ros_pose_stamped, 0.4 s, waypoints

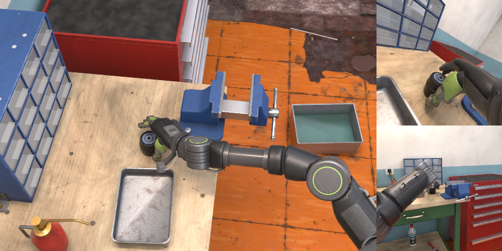R 726 37 940, 38 28 -88, 91 -25 32, 82, tips 16 1 113, 25 98 110, 7 99 114, -12 46 63, -26 44 58. Camera 95 349 2057, 45 -32 -83, -61 -80 -3
pose: {position: {x: 0.7257, y: 0.0369, z: 0.9395}, orientation: {x: 0.752, y: 0.611, z: 0.246, w: 0.012}}
gripper: {position: 0.0817}
thumb: {thumb_x: 0.0161, thumb_y: 0.0008, thumb_z: 0.1135}
index: {index_x: 0.0253, index_y: 0.0983, index_z: 0.1103}
middle: {middle_x: 0.0072, middle_y: 0.0990, middle_z: 0.1142}
ring: {ring_x: -0.0119, ring_y: 0.0464, ring_z: 0.0634}
little: {little_x: -0.0257, little_y: 0.0437, little_z: 0.0582}

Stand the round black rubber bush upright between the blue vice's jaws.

pose: {position: {x: 0.7275, y: 0.0378, z: 0.9373}, orientation: {x: 0.729, y: 0.668, z: 0.130, w: 0.076}}
thumb: {thumb_x: 0.0160, thumb_y: 0.0008, thumb_z: 0.1135}
index: {index_x: 0.0253, index_y: 0.0990, index_z: 0.1098}
middle: {middle_x: 0.0072, middle_y: 0.0991, middle_z: 0.1142}
ring: {ring_x: -0.0119, ring_y: 0.0464, ring_z: 0.0636}
little: {little_x: -0.0257, little_y: 0.0437, little_z: 0.0583}
